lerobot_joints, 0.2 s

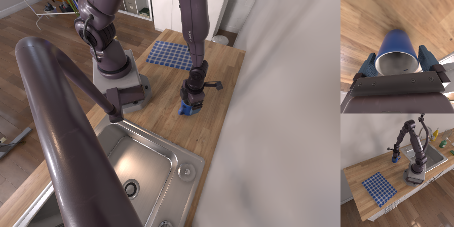R joints 35 39 -1 125 3 17 -39, 259 -188 71, 0 0 -100, 0 -100 0, 94. Camera 90 -421 506, 14 42 -90, 95 -31 0
{"j1.pos": 34.8, "j2.pos": 38.5, "j3.pos": -1.4, "j4.pos": 124.8, "j5.pos": 2.8, "j6.pos": 16.8, "j7.pos": -38.5, "grip.pos": 100}

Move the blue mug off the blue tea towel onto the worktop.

{"j1.pos": 34.9, "j2.pos": 40.7, "j3.pos": -1.2, "j4.pos": 124.1, "j5.pos": 2.8, "j6.pos": 15.1, "j7.pos": -38.5, "grip.pos": 100}
